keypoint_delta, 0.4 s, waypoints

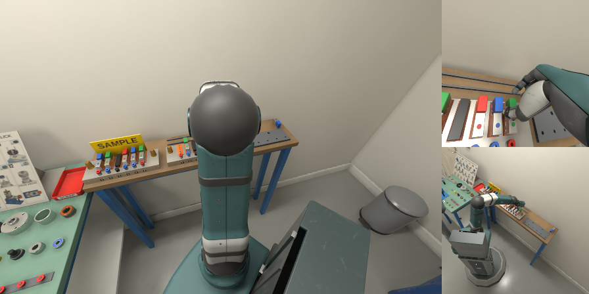R -50 502 634, -21 98 3, 21 2 98, 21, tips 15 21 124, 15 71 125, 7 43 74. Base. Head -53 44. Camera 600, 0 69 72, 100 0 0

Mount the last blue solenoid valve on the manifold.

R631514532462488550486490525t500504500i500497500m500501501 B500500500
